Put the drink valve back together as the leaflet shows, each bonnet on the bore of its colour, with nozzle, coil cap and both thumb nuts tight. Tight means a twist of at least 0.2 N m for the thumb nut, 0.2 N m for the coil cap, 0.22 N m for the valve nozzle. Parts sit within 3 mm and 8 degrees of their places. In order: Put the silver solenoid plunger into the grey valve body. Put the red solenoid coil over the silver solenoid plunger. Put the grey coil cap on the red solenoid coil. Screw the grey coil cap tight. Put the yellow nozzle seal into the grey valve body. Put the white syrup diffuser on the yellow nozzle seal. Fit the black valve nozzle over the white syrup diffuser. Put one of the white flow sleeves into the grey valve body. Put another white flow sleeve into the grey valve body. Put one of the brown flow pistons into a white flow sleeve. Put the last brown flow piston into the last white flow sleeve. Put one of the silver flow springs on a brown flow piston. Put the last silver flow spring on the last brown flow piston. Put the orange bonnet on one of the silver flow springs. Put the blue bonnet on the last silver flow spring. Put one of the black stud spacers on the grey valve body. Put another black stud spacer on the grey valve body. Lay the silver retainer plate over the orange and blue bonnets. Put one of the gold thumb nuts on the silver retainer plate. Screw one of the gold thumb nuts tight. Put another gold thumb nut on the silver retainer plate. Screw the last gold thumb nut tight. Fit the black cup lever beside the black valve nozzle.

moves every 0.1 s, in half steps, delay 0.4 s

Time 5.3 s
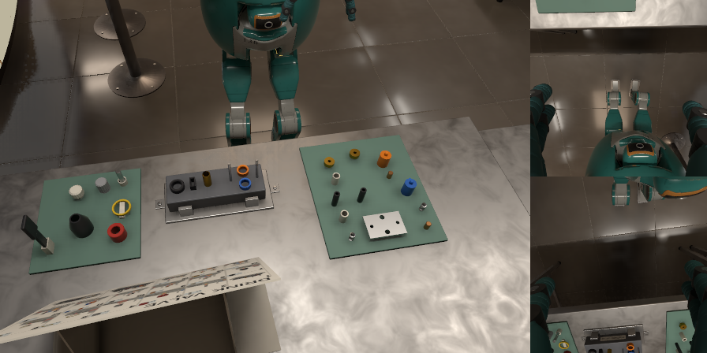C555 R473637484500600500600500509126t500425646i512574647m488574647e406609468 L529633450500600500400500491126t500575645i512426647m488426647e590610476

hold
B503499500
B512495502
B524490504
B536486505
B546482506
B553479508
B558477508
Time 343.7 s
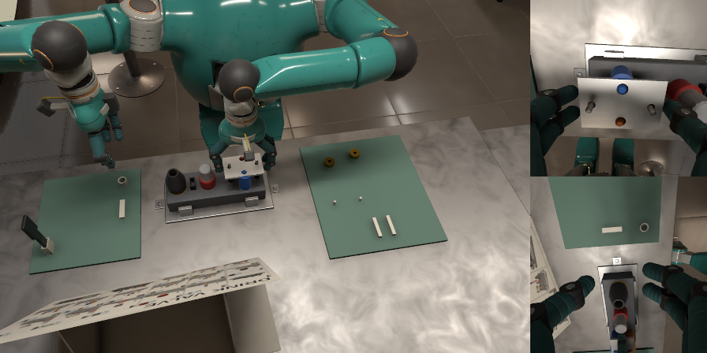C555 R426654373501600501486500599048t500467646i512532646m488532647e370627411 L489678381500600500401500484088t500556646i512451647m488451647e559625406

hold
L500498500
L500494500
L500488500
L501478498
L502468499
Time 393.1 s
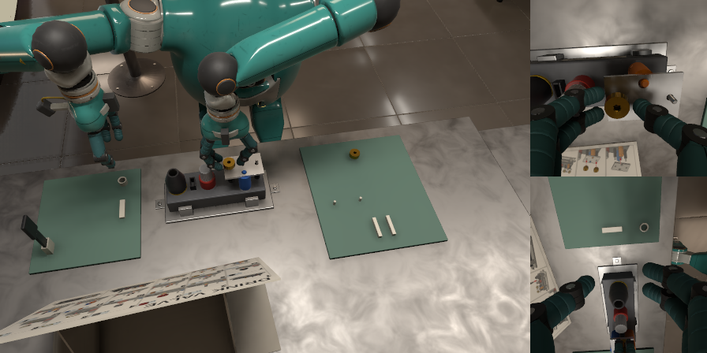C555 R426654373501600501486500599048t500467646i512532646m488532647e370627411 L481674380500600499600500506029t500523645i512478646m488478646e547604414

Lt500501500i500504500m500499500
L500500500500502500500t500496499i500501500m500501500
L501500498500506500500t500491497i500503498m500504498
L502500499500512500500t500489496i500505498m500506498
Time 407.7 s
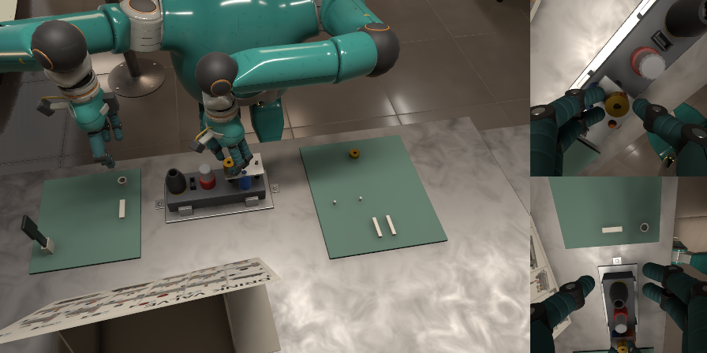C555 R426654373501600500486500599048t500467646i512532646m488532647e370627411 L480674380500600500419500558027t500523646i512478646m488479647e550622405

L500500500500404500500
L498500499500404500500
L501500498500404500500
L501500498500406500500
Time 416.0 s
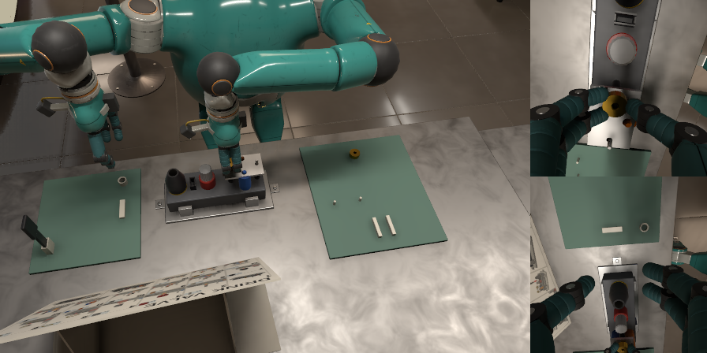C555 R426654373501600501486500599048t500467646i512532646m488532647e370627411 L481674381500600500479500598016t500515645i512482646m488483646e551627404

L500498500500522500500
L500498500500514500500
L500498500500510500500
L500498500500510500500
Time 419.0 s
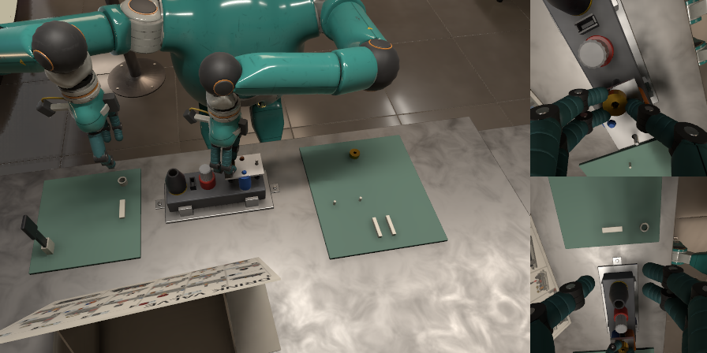C555 R426654373501600501486500599048t500467646i512532646m488532647e370627411 L482674381500600499533501594015t500515645i512482646m488485646e551630403

L498498501500512500500
L498498501500512500500
L497498503500510500500
L497498503500510500500
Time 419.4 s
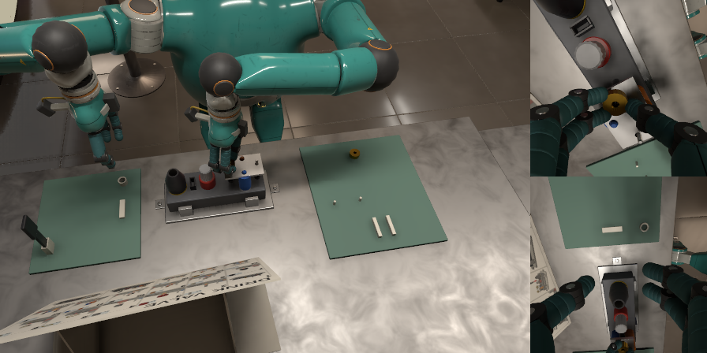C555 R426654373501600501486500599048t500467646i512532646m488532647e370627411 L482674381500600500540500592015t500515645i512482646m488486646e551630403

L497498503499512502500
L497498503499512502500
L497498503500512500500
L497498503500512500500
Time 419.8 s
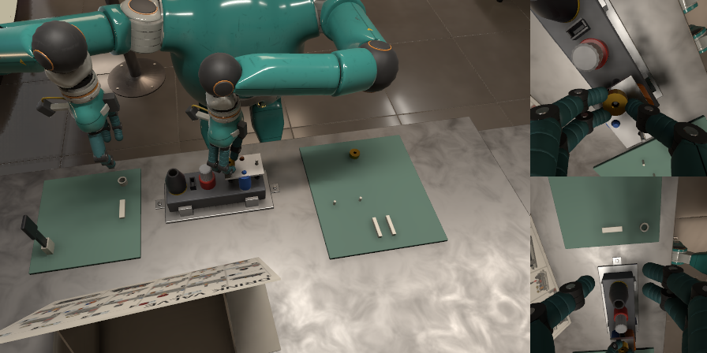C555 R426654373501600501486500599048t500467646i512532646m488532647e370627411 L482674381501600500546500589014t500515645i512482646m488486646e551630403

L497498503500512500500
L497498503500512500500
L497498503500512500500
L497498503502512501500
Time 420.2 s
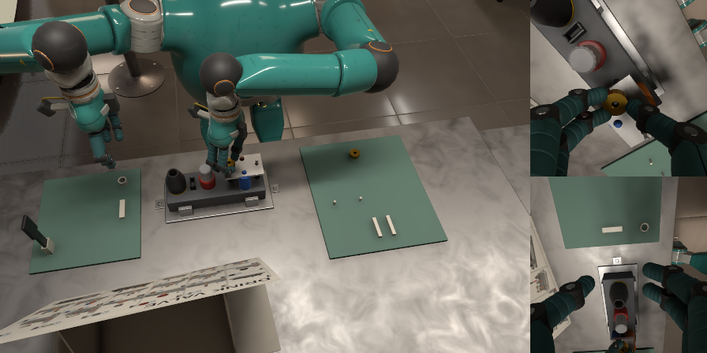C555 R426654373501600501486500599048t500467646i512532646m488532647e370627411 L482674381500600499553500585014t500515645i512482646m488486646e551631403

L497498503502512501500
L497498503500512500500
L497498503500512500500
L497498503500512500500
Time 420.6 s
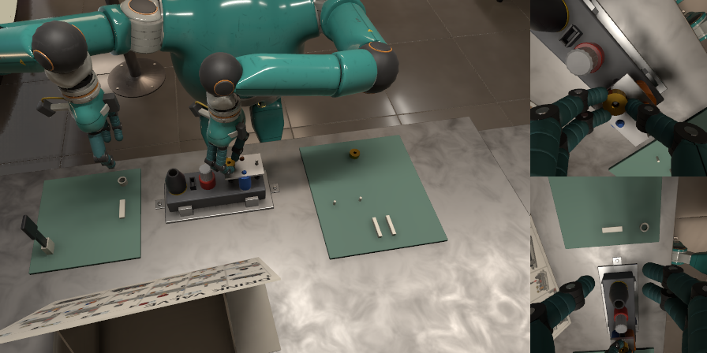C555 R426654373501600501486500599048t500467646i512532646m488532647e370627411 L482674380500600499559500581014t500515645i512482646m488486646e551631403

L497498503500512500500
L497498503500512500500
L497498503500512500500e501494502
L497498503500512500500
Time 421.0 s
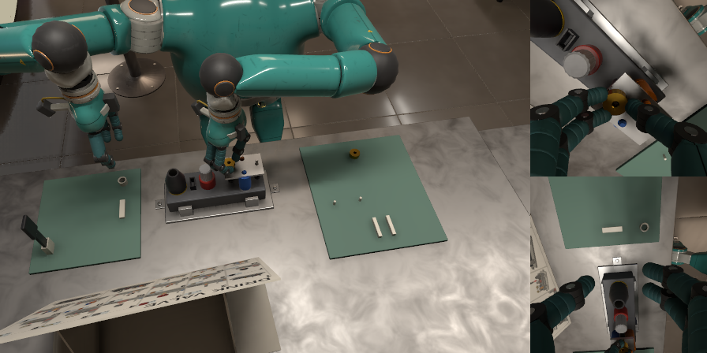C555 R426654373501600501486500599048t500467646i512532646m488532647e370627411 L482674380500600500565500576014t500515645i512482646m488486646e551631403

L497500503500510500500
L499500504500508500500m500514494
L499498504500506500500
L497498503502506501500
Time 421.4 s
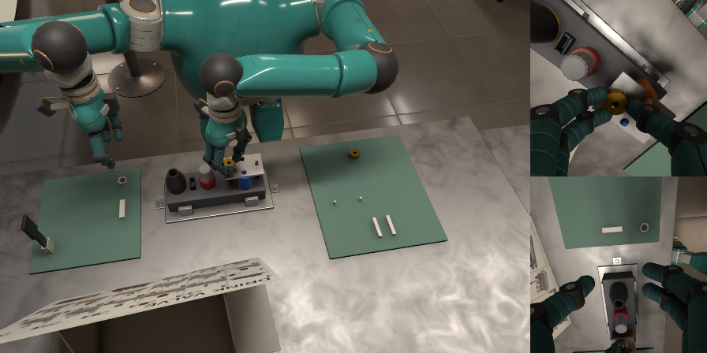C555 R426654373501600500486500599048t500467646i512532646m488532647e370626411 L482674380501600499571500571014t500515645i512481646m488486646e551630403

L497498503502506501500
L497498503500506500500
L499498504500506500500
L499498504500508500500
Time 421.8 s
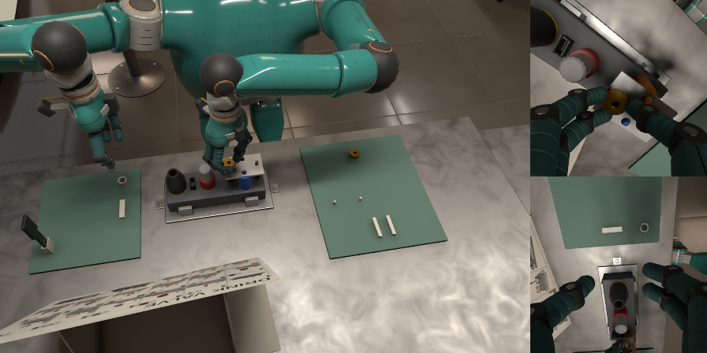C555 R426654373501600501486499599048t500467646i512532646m488532647e370626411 L482674380500600500573500568014t500515645i512481646m488486646e551631403

L497498503500510500500
L496498505500508500500t500478489i500523490
L496498505500506500500
L498498506500506500500
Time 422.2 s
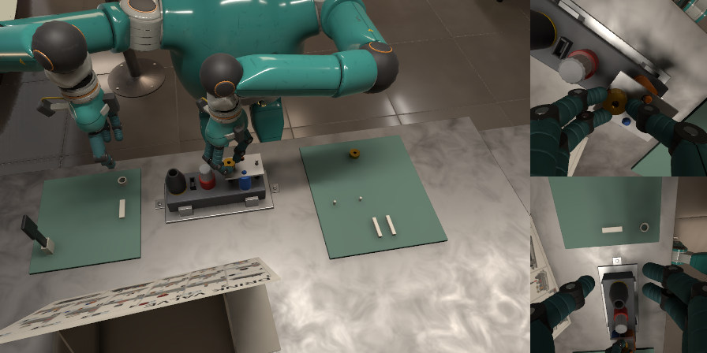C555 R426654373501600501486500599048t500467646i512532646m488532647e370626411 L482674380500600500575500566014t500515645i512481646m488486646e551631403

L498498506500506500500
L497498503502506501500
L496498505502506501500
L498498506500506500500
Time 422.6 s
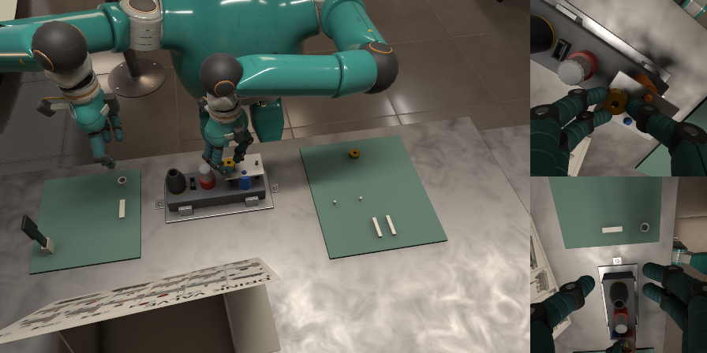C555 R426654373501600501486500599048t500467646i512532646m488532647e370626411 L482674380500600499578500563014t500515645i512481646m488486646e551631403

L498498506500506500500
L496498505500506500500
hold
L496498505500506500500
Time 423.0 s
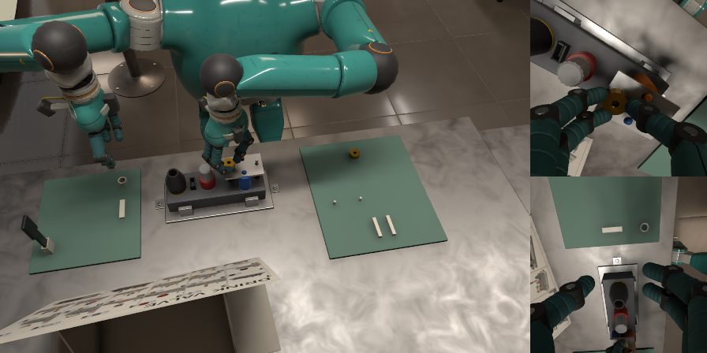C555 R426654373501600501486500599048t500467646i512532646m488532647e370626411 L482674380500600500579500561014t500515645i512481646m488486646e551631403

hold
L498498506502506501500
L498498506502506501500
L496498505500506500500
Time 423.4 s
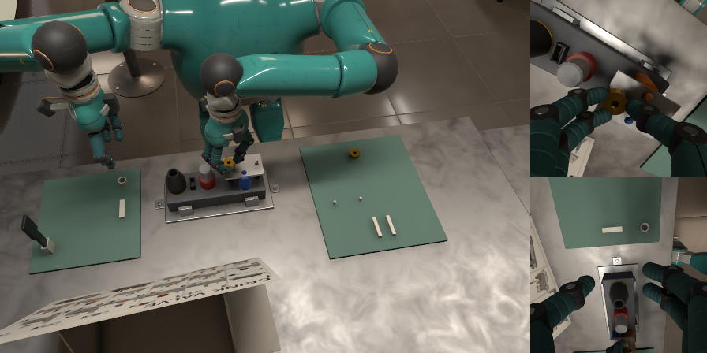C555 R426654373501600501486500599048t500467646i512532646m488532647e370626411 L482674380500600499581500559014t500515645i512481646m488486646e551631403

L496498505500506500500
L496498505500506500500
L496498505500506500500
L498498506500506500500
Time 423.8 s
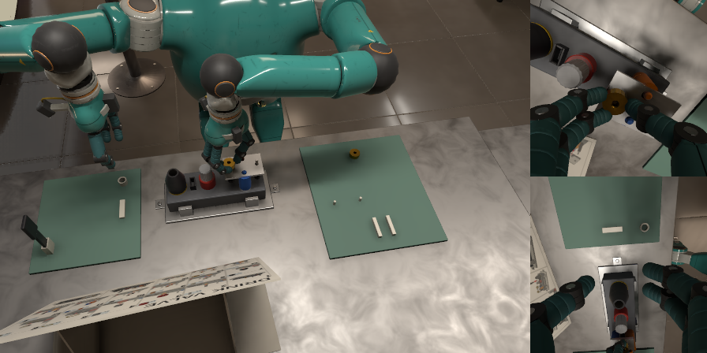C555 R426654373501600501486500599048t500467646i512532646m488532647e370626411 L482674380500600499582500557014t500515645i512481646m488486646e551631403

L499498504502506501500
L499498504502506501500
L498498506500506500500
L498498506500506500500
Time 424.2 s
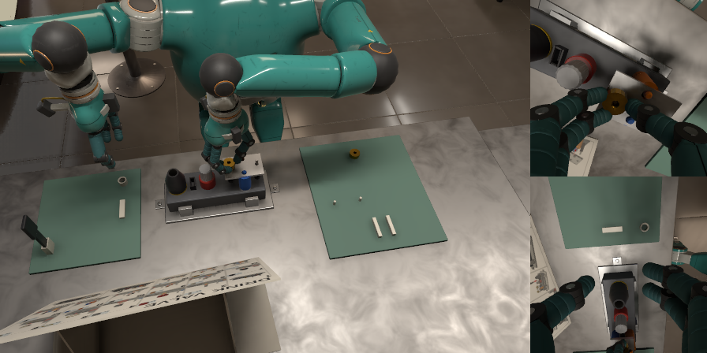C555 R426654373501600501486500599048t500467646i512532646m488532647e370626411 L482674380501600499584500555014t500515645i512481646m488486646e551631403

L496498505500506500500
hold
hold
hold
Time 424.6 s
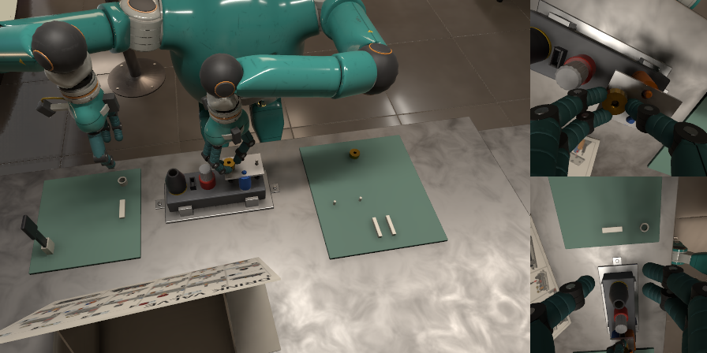C555 R426654373501600501486500599048t500467646i512532646m488532647e370626411 L482674380500600499585500553014t500515645i512481646m488487646e551631403

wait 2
L499500502500500500500
hold
Li500524489m500513495
hold
L500500500500500500500
hold
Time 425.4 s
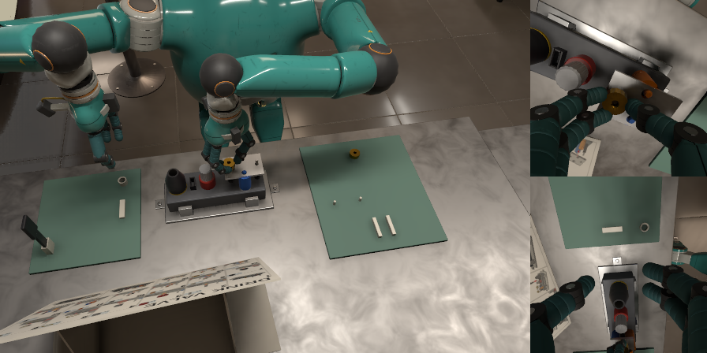C555 R426654373501600501486500599048t500467646i512532646m488532647e370626411 L482674380500600499585500553014t500515645i512481646m488487646e551631403

hold
hold
Lt500484493i500517494m500509497
Lt500495498i500505498m500503499
Lt500501500i500499500m500499500
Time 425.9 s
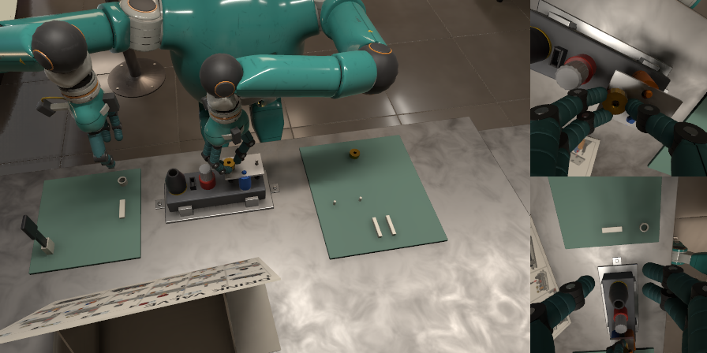C555 R426654373501600501486500599048t500467646i512532646m488532647e370626411 L482674380500600499585500553014t500515645i512481646m488487646e551631403

Lt500502500i500498500m500498500
Lt500503500i500498500m500497500
Lt500505500i500497500m500494500
Lt500505500i500496500m500492500
Lt500504500i500497500m500492500
Li500501500m500496500
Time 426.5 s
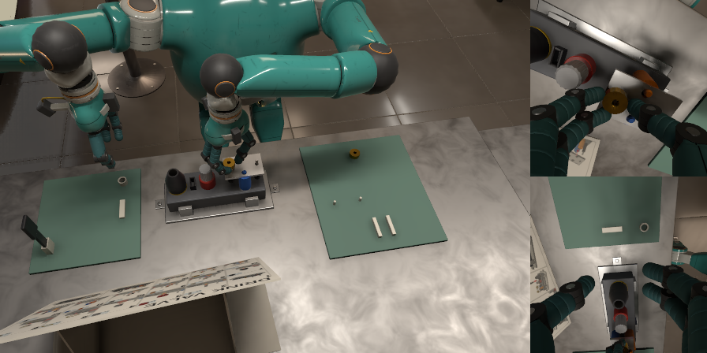C555 R426654373501600501486500599048t500467646i512532646m488532647e370626411 L482674380500600499585500553020t500518645i512478646m488485646e551631403

L497496503500502500500i500503500m500499500
L494492505502504501500
L497490503
L499486502500502500500
